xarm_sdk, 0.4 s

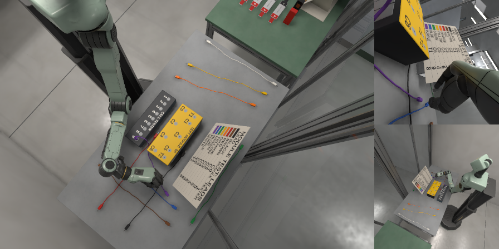R 593 -321 98, 64 -15 -75, 54 78 30, 15, tips 20 32 148, 20 80 150, 8 52 89, -13 48 80. Base. Camera 682 -191 1289, -14 17 -98, 76 65 0
arm.set_servo_cartesian([592.7, -320.7, 97.5, 157.9, 35.9, 132.0])
arm.set_gripper_position(113)
arm.move_thumb(19.6, 31.8, 148.3)
arm.move_index(20.1, 80.5, 149.9)
arm.move_middle(8.3, 52.0, 89.3)
arm.move_ring(-13.4, 48.3, 79.6)
base.move(0.0, 0.0, 0.0)

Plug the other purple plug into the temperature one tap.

arm.set_servo_cartesian([627.8, -327.2, 74.7, 167.5, 46.7, 149.5])
arm.set_gripper_position(114)
arm.move_thumb(18.9, 31.7, 148.3)
arm.move_index(19.7, 80.6, 149.8)
arm.move_middle(8.2, 51.7, 89.6)
arm.move_ring(-13.4, 48.3, 79.8)
base.move(0.1, 0.0, 0.0)
